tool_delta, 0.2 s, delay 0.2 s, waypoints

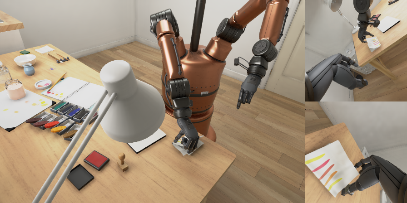R 134 564 505, -22 97 -14, 60 2 -80, 39, tips 10 -5 104, 17 58 105, 5 36 62, -8 34 56. L 356 461 648, -8 100 -4, 49 8 87, 29, tips 12 -10 105, 13 -68 105, 5 -37 63, -8 -34 55. Camera 594, 2 58 81, 100 -3 0

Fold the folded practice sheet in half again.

R510503488519507503489t503511500i496504500m500500501r500501500 L500500500500500501501t500500500i500500500m500500499r500500500
